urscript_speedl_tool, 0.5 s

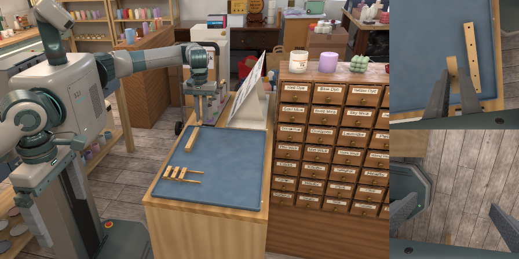R -318 477 466, 0 100 0, -18 0 -98, 128. L -4 585 1097, 0 100 -1, -96 0 27, 15. Camera 715, -3 50 86, 100 6 0

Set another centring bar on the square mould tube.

speedl(in_tool([0.000, 0.000, 0.000, 0.00, 0.00, 0.00]), a=5) # right
rq_move(0) # right
speedl(in_tool([-0.235, 0.018, -0.034, 0.00, 0.00, 0.03]), a=5) # left
rq_move(255) # left
